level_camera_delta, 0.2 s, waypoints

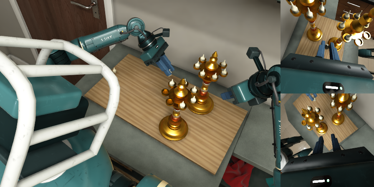R 269 583 470, -25 85 47, 88 1 47, 26. L 112 690 670, 61 71 -35, -50 0 -87, 16. Base. Camera 927, 0 78 63, 100 0 0

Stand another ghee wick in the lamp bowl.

R500500500 L480458470500519500491 B500500500
